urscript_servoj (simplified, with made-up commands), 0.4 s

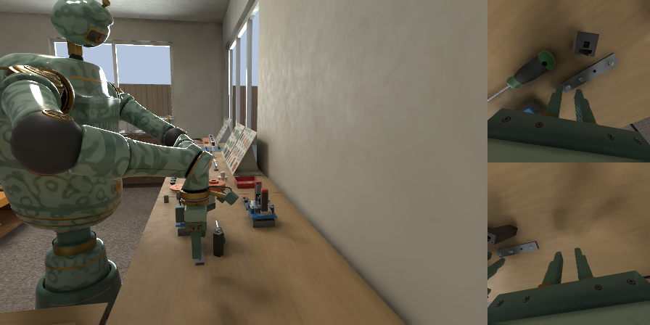R joints 70 61 -86 110 98 -91 -105, 415 -302 873, 0 0 -100, 5 -100 0, 24. L joints 66 -9 -90 66 91 -100 66, 409 -107 821, 0 0 -100, -67 -75 0, 24. Torso joints 353. Base. Camera 455 -958 1216, 11 97 -20, 99 -11 1
right: servoj([1.2226, 1.0670, -1.5041, 1.9260, 1.7175, -1.5938, -1.8312])
right: rq_move(200)
left: servoj([1.1466, -0.1556, -1.5634, 1.1587, 1.5873, -1.7423, 1.1515])
left: rq_move(200)
set_torso([0.353])
set_base([0.000, 0.000, 0.0000])

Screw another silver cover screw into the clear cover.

left: servoj([1.1329, -0.1693, -1.5628, 1.1135, 1.5669, -1.7180, 1.1060])
set_base([0.000, 0.000, -0.0001])
